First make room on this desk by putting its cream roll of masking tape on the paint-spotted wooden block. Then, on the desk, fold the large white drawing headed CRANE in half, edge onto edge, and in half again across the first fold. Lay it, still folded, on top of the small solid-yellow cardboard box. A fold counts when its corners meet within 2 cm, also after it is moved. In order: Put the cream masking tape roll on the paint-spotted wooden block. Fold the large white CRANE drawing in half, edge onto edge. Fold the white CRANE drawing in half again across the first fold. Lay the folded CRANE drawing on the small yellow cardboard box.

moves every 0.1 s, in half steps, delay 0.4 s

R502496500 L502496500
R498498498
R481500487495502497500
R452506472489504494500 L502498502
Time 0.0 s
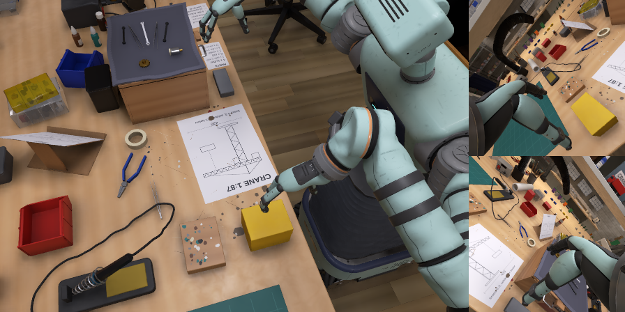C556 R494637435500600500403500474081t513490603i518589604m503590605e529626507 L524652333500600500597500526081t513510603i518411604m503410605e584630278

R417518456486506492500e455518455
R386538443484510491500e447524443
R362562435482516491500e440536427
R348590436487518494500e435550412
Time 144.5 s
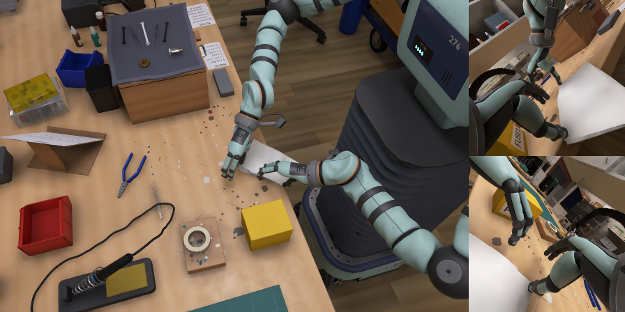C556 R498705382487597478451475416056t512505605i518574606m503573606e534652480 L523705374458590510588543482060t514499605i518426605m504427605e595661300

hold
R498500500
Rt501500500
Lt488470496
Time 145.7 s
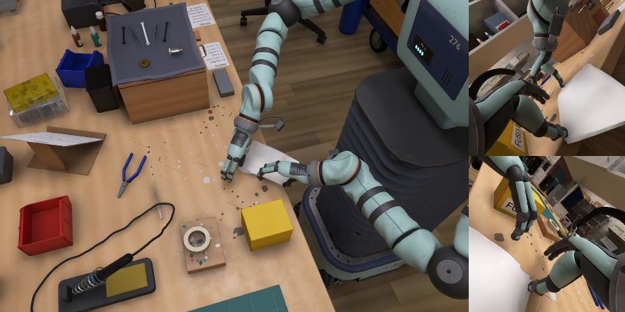C556 R498707382487597478451475416056t513505605i518574606m503573606e534653480 L524706374458590510588544482058t513497605i518426605m504427605e596662300

L498480500t503504501
R502502500498500502500 L504468499t506519503
L508458497t507522503e491480485
Rt499502500 L509452492t506515501e491474481
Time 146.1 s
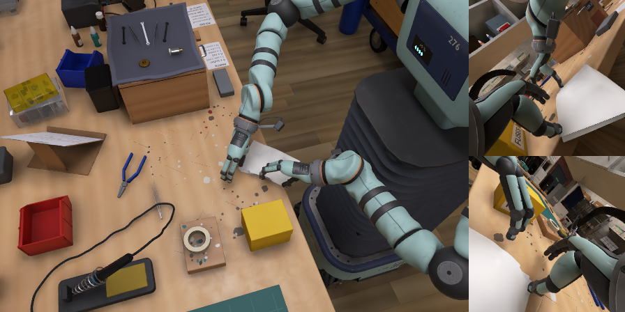C556 R498707382488597479451475416057t513504604i518574606m503573606e534652480 L524705374456589510587545481036t504475602i518426605m504427605e596662300

L512450486
R500502500 L515454481
R500500500t499502500 L515458481
R498498498 L513466483
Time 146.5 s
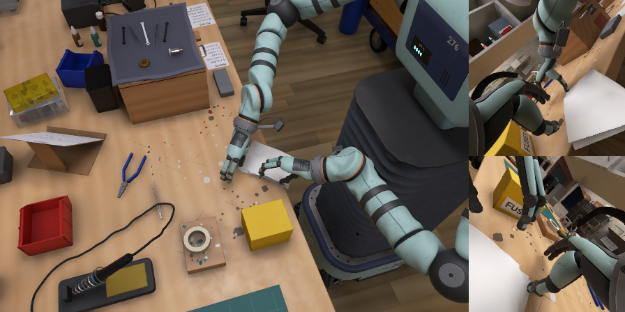C556 R498707382487597479451475416057t513504604i518574606m503573606e534653480 L524698373456589510587545481050t509490604i518426605m504427605e595658297

R493498497 L508478490
R491498497 L504492497
R489498498
R487498496
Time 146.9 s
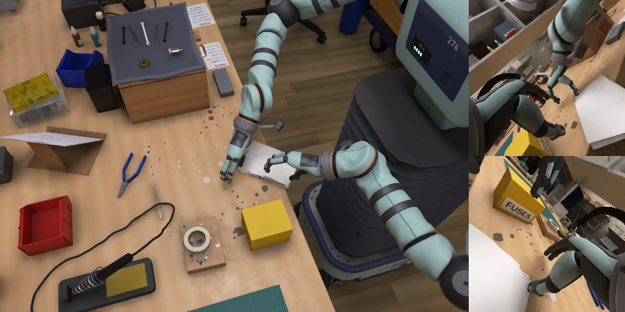C556 R498707382487597479451475416056t513505604i518574606m503573606e534653480 L527689369456589510587545481055t512494604i518426605m504427605e597653292

R487498494
R487498496
R491498496
R493498497
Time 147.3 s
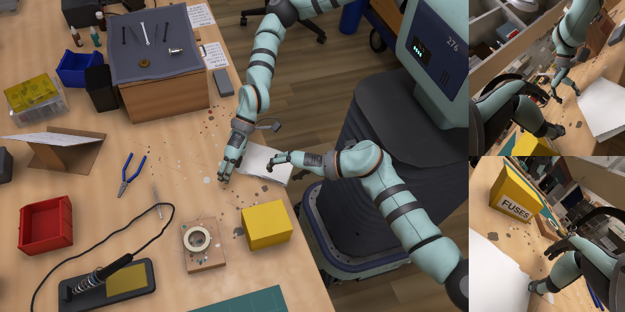C556 R495707381487597478451475416055t513506604i518574606m503573606e533652478 L528687369456589510587545481055t512494604i518426605m504427605e597653291

hold
Rt500499500
hold
hold
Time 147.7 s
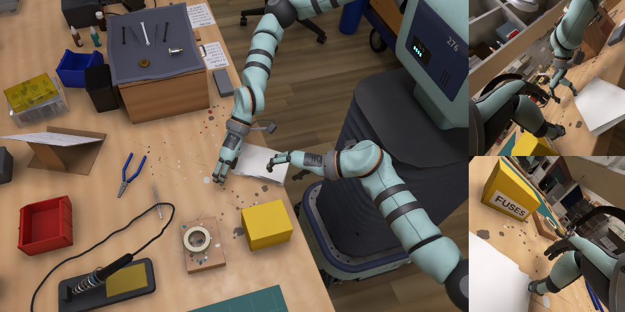C556 R493707380487597478451475416055t512506604i518574606m503573606e532650476 L528687369456589510587545481055t512494604i518426605m504427605e597653291

hold
hold
L500496502
hold
L500498502
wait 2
R500496500
R500492500t500498501
R502490502
R502488502t500499500
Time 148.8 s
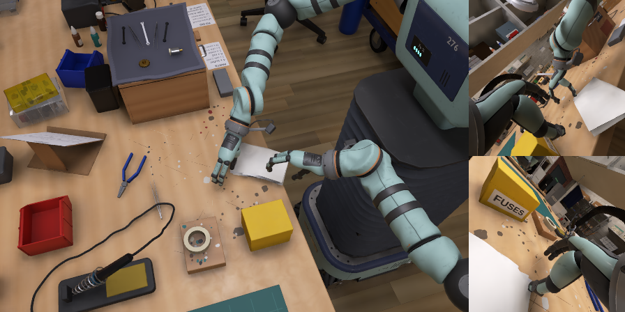C556 R492707380487597478451475416055t513506604i518574606m503573606e532650476 L528687369456589510587545480055t512494604i518426605m504427605e597653291

R502484502t500501500
R502482502
R502482502
R500480502
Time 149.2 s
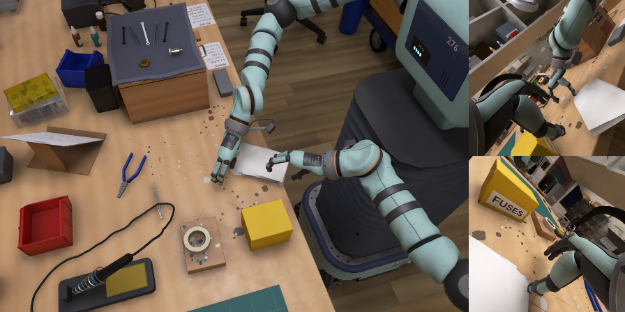C556 R492706380487597478451474416057t512504605i518574606m503573606e532650477 L528687369456589510587545481055t512494604i518426605m504427605e597653291

R501476506
R501476508
R498476513
R499476514
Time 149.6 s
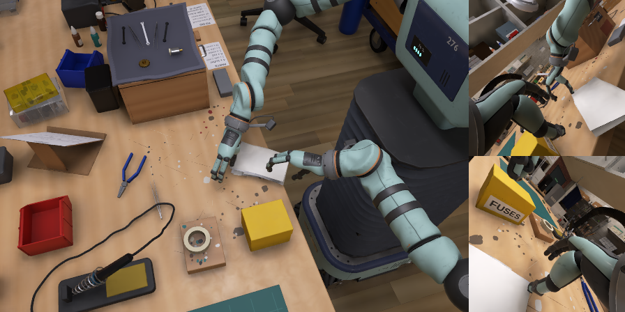C556 R492702380487597478451474416056t513505605i518574606m503573606e531648478 L528687369456589510587545481055t512494604i518426605m504427605e597653291

R499484508
hold
hold
hold
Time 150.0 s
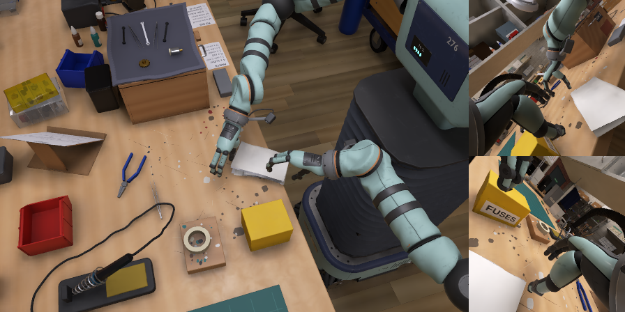C556 R492698383487597478451474416056t513505605i518574606m503573606e530645481 L528687369456589510587545481055t512494604i518426605m504427605e597653291

R502498502
hold
R505496503
hold
R504496501
R502496502
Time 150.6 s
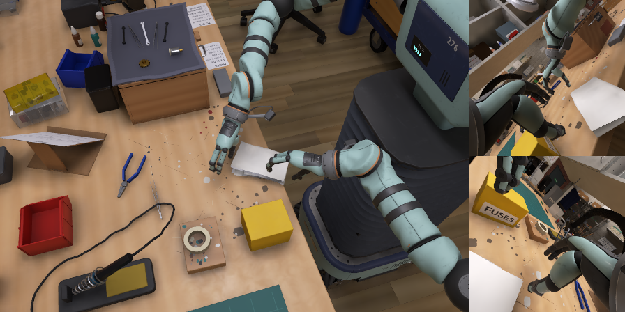C556 R491697383487597478451474416056t513505605i518574606m503573606e530645481 L528687369456589510587545481055t512494604i518426605m504427605e597653291

hold
hold
R517498513492498503500t500502500i500497500m500495500
R532496529485496507500t500508500i500491500
R542496543479494510500t500509500i500496500m500495500
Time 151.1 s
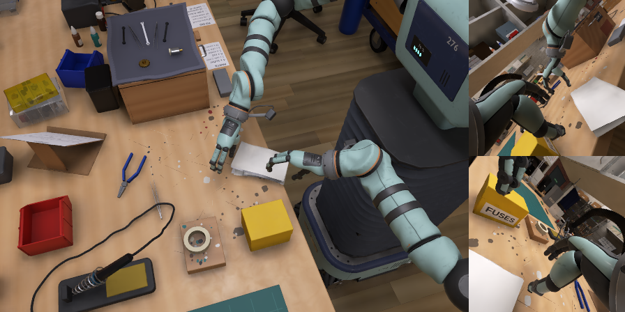C556 R492697383487597478451474416056t513505605i518574606m503573606e530645481 L528687369456589510587545481055t512494604i518426605m504427605e597653291

R549498548475492511500i500496500m500495500
R554500553472492513500t500502500i500497500
R559500558470490514500i500499500m500499500
R562500560470490516500t500505499i500495499m500498499
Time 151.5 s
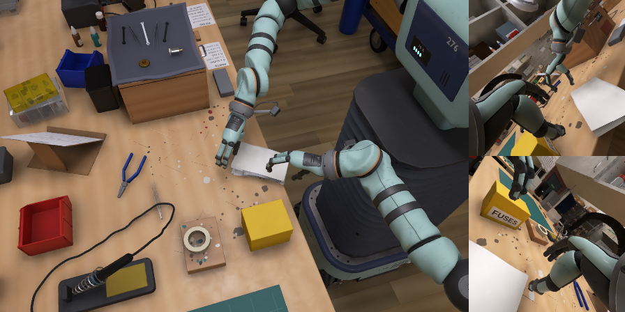C556 R497696388483593469455464418046t513510605i518568606m503569606e536649490 L528687369456589510587545481055t512494604i518426605m504427605e597653291

R562500560468490516500t500502499i500498499
R563504558468490514500t500507499i500495499m500496499
R565510553468490514500t500499500i500501500m500500501
R562520542468492514500t500498500
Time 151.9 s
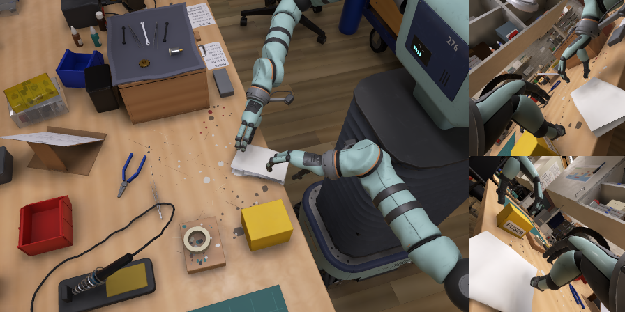C556 R509696400477583449465444425040t513513605i518566605m503566605e553657507 L528687369456589510587545480055t512494604i518426605m504427605e597653291

R560532526466494512500m500501500
R552546505466494512500
R543554488468494512500
R532550472475496509500
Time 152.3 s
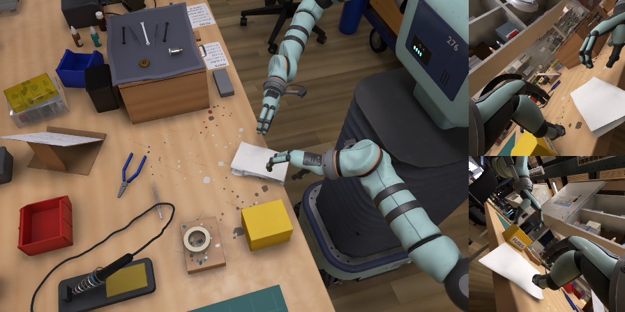C556 R522698411473565429477424439035t513516604i518564605m503564606e572663516 L528687369456589510587545480055t512494604i518426605m504427605e597653291

R521540460483496505500
R508524454491498504500
R496510456
R494502465
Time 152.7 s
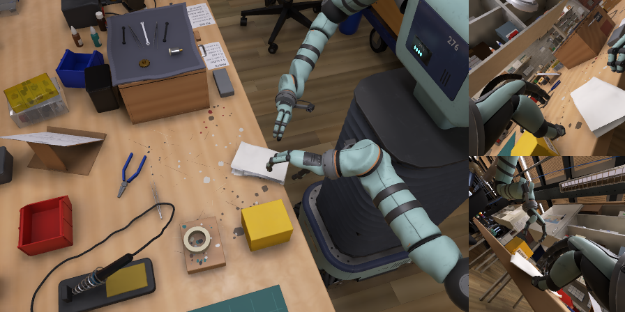C556 R531709408471545415486410458038t513514604i518565605m503564605e581674507 L528687369456589510587545480055t512494604i518426605m504427605e597653291

R495498474
R498496486
hold
hold
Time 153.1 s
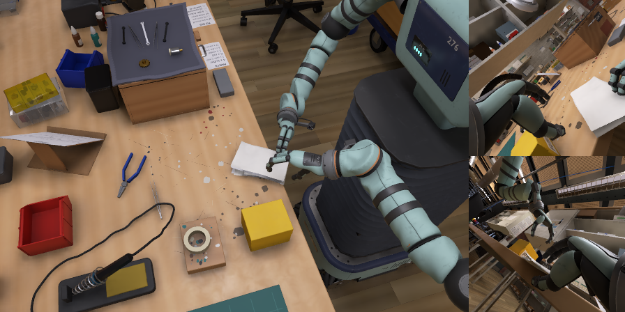C556 R532713399471540413488408462038t513514604i518565605m503564605e580680498 L528687369456589510587545481055t512494604i518426605m504427605e597653291

Rt500503500i500498500m500498500
Rt500505500i500496500m500496500
Rm500496500
Rt500504500i500496500m500496500
Rt500504500i500496500m500496500
Rm500496500
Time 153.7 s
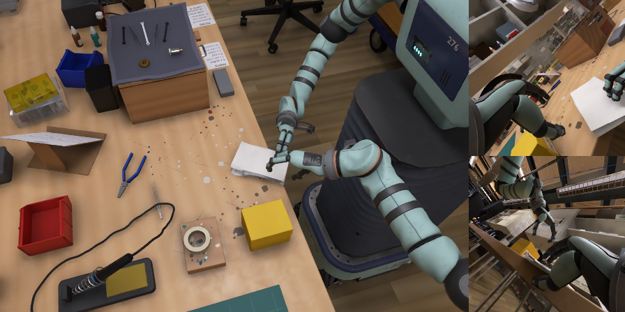C556 R531712397471541413488409461034t513516604i518563605m503563605e579680497 L528687369456589510587545481055t512494604i518426605m504427605e597653291

Rt500503500i500496500m500496500
Rt500504500i500496500m500496500
Rm500496500
Rt500504500i500496500m500496500
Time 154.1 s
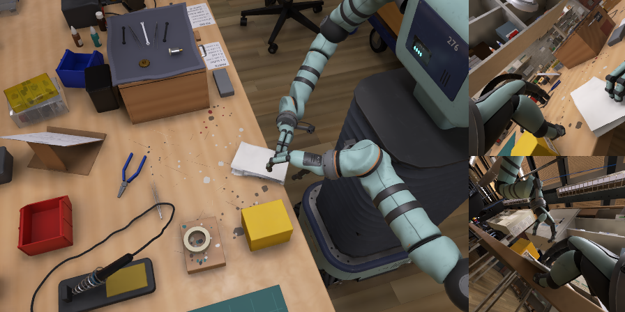C556 R531712397471541413488409461025t513521604i518558605m503558605e579680497 L528687369456589510587545481055t512494604i518426605m504427605e597653291

Rt500504500i500496500m500496500
Rt500504500m500496500
Rt500504500i500496500m500496500
Rt500504500i500496500m500496500
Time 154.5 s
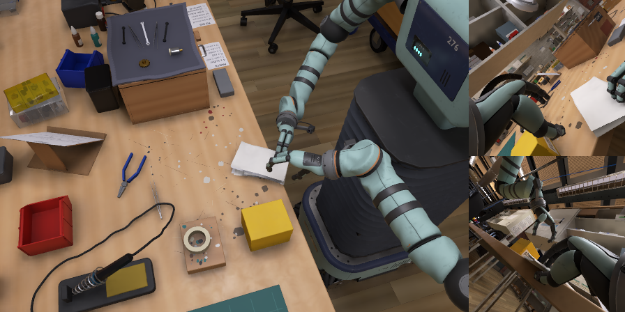C556 R531712397471541413488409461017t513524604i518554605m503553605e579680497 L528687369456589510587545481055t512494604i518426605m504427605e597653291

Rt500504500i500496500
Ri500499500m500499500
Rt500508498i500496499m500497499
Rt501513495i500493497m500495498
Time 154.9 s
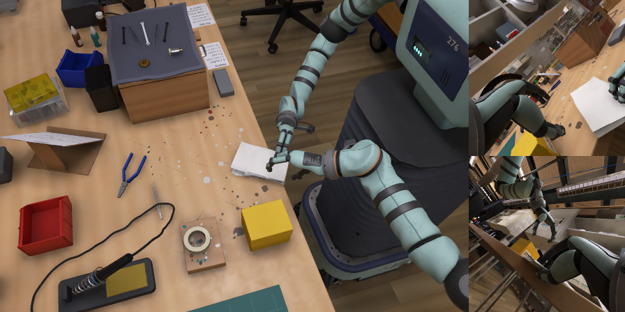C556 R531712397471541413488409461008t513529604i518550605m503549605e579680497 L528687369456589510587545481055t512494604i518426605m504427605e597653291

Ri499492497
Rt501510496m501495498
hold
hold
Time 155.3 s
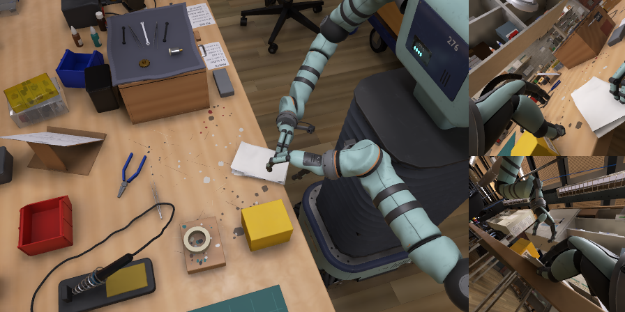C556 R531712397471541413488409461000t513534603i518546604m503547605e579680497 L528687369456589510587545481055t512494604i518426605m504427605e597653291

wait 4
R500496500
R500494500
R502492500
R502492502
R502492502
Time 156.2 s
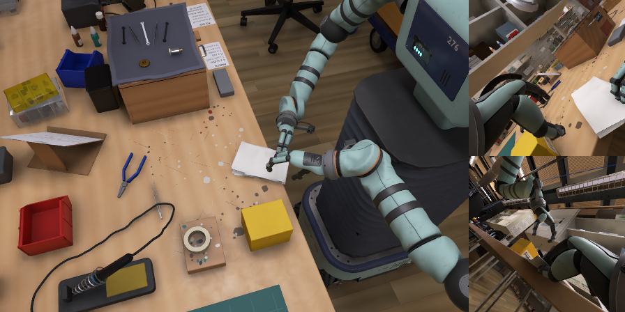C556 R531712397471541413488409461000t513535603i517546604m504546605e579680497 L528687369456589510587545481055t512494604i518426605m504427605e597653291

R502492500
hold
R500496500
hold
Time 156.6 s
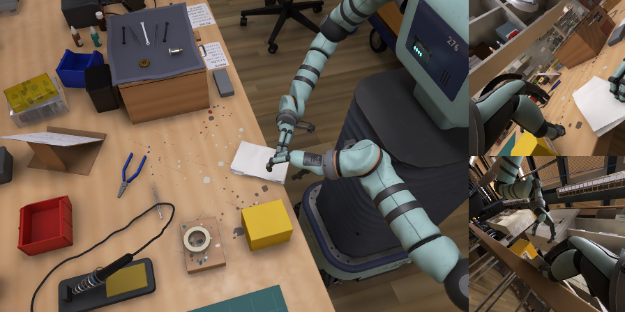C556 R531711397471541413488409461000t513535603i517546604m504545605e579680498 L528687369456589510587545480055t512494604i518426605m504427605e597653291

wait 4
R502496500
hold
hold
R498486498498498500500 L514492485500508500500t500496500i500503500m500503500
R496472499 L523486471502518502500t500493500i500506500m500505500
R493460497496496501500 L530482462502524502500e537432449
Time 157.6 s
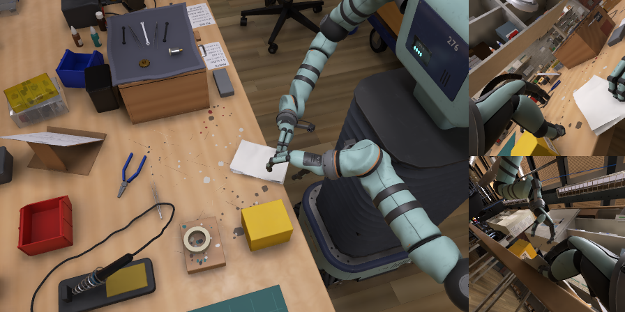C556 R531711397471541413488409461000t513535603i517546604m504545605e579680498 L528687369456589510587545480055t512494604i518426605m504427605e597653291

R491452497496494501500 L533482457500526502500i500505500m500505500e542426450
R487440496494494501500 L535482455500526502500i500502500m500501500e549428455
R483432497492494501500 L535482455502526502500t500494500i500504500m500502500e552432462
R483428495492494501500 L533482455502528502500t500499500i500501500
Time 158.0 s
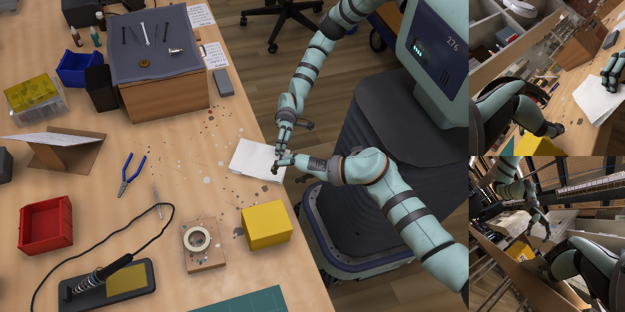C556 R530706397473539412488408463000t513535603i517546604m504545604e577678499 L532685364456589515584546471046t513489604i518431605m504430605e602644284

R482426493492492501500 L531482456502528502500t501495500i500504500m500503500
R484426489492492503500 L528484454502526502500t500502500i500500501m500501500
R487426482492490503500 L526484451503526504500i500499500
R487430472496482501500 L521488447503526504500i500499500
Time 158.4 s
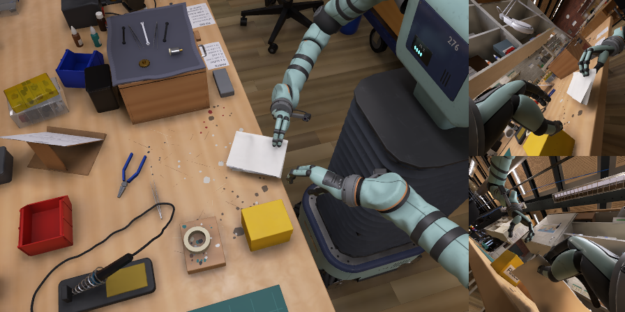C556 R526692396477535409491406466000t513535603i517546604m504545604e572674502 L539682354459588525576548455039t513485604i518435605m504433605e614629275

R487436464498474500500 L514494441505524505500
R490440455498470500500 L502498433512520508500
R492446447498470498500 L493504426517514513500
R497454440498468498500 L484508424519512515500
